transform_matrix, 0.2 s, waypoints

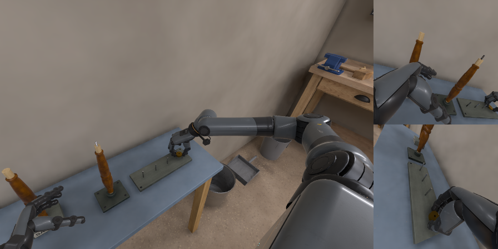R 559 -293 31, 0 0 -100, 71 70 0, 23, tips 17 23 124, 25 64 124, 6 61 126, -13 41 67. L 533 151 161, 11 -86 -51, -99 -13 0, 96, tips 17 13 122, 29 -106 123, 6 -107 125, -18 -107 121. Base. Camera 156 132 676, 51 -59 -63, -70 -71 9
right matrix: -0.705 0.710 0.004 0.559 0.710 0.705 0.001 -0.293 -0.002 0.003 -1.000 0.031; gripper: 0.023; thumb: 0.017 0.023 0.124; index: 0.025 0.064 0.124; middle: 0.006 0.061 0.126; ring: -0.013 0.041 0.067
left matrix: 0.067 -0.992 0.111 0.533 -0.502 -0.130 -0.855 0.151 0.862 0.002 -0.506 0.161; gripper: 0.096; thumb: 0.017 0.013 0.122; index: 0.029 -0.106 0.123; middle: 0.006 -0.107 0.125; ring: -0.018 -0.107 0.121
base: 0.000 0.000 0.000

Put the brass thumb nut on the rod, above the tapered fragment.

right matrix: -0.699 0.715 0.002 0.559 0.715 0.699 0.002 -0.293 0.000 0.002 -1.000 0.029; gripper: 0.021; thumb: 0.017 0.024 0.124; index: 0.025 0.060 0.124; middle: 0.006 0.062 0.124
left matrix: 0.067 -0.992 0.110 0.533 -0.505 -0.129 -0.853 0.151 0.860 0.002 -0.510 0.162
base: 0.000 0.000 -0.001
